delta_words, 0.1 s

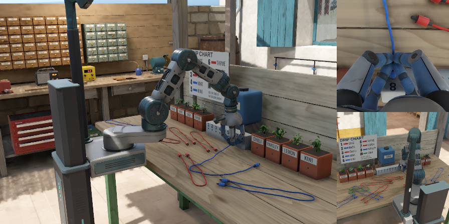R 306 574 1636, 8 100 4, 26 -6 96, 4, tips 0 -11 159, 12 0 159, 0 12 155, -12 0 156. Base. Camera 1466, -1 24 97, 100 3 0

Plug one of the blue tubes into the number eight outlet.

R right 5 away 3 close 4t500513493i483500491m500491495r511500494 B500500500
